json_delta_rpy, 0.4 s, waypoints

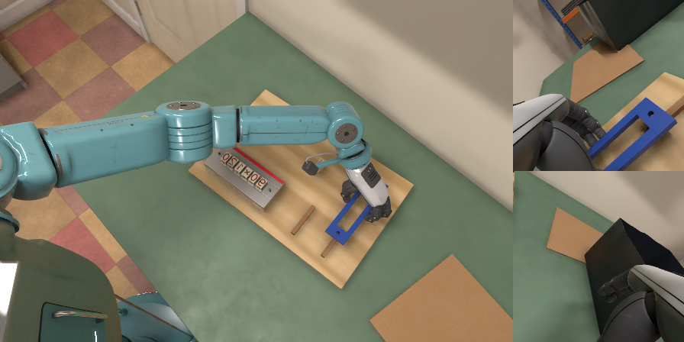R 465 -82 917, 0 0 -100, 100 0 0, 96, tips 15 -12 123, 21 106 124, 4 106 125. L 622 303 850, -5 -6 -100, -73 68 -1, 43, tips 16 -18 124, 21 -75 125, 4 -75 125. Base. Camera 413 34 1655, -1 41 -91, 100 -4 -3

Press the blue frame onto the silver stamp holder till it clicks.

{"right": {"position": {"x": -0.1, "y": 0.0, "z": 0.1}}, "left": {"position": {"x": -16.1, "y": 2.6, "z": 52.2}, "rotation": {"roll": 0.1, "pitch": -0.1, "yaw": -6.1}, "grip": 0.29, "thumb": {"thumb_x": 1.6, "thumb_y": -19.8, "thumb_z": -4.0}, "index": {"index_x": -0.4, "index_y": 12.6, "index_z": -2.2}, "middle": {"middle_x": 0.1, "middle_y": 7.6, "middle_z": -1.8}}}
